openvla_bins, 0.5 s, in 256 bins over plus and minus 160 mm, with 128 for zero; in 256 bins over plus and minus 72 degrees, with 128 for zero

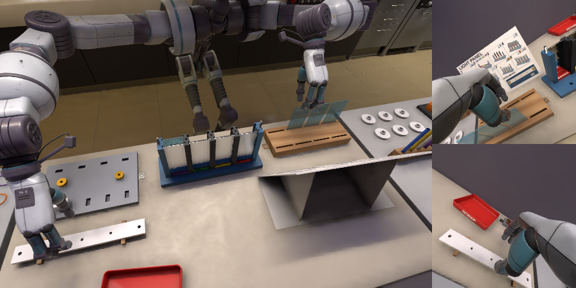R -379 212 549, -1 65 76, 23 74 -63, 59, tips 22 19 153, 30 98 155, 5 98 154. L 314 -155 781, -1 67 75, -24 -73 65, 22, tips 22 -37 153, 30 -79 154, 6 -80 154. Camera 669, 2 -63 -78

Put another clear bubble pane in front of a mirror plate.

128 128 128 128 128 128 127 128 128 128 128 128 128 128 128 128 135 140 150 128 128 128 49 128 128 128 128 128 128 128 128 128
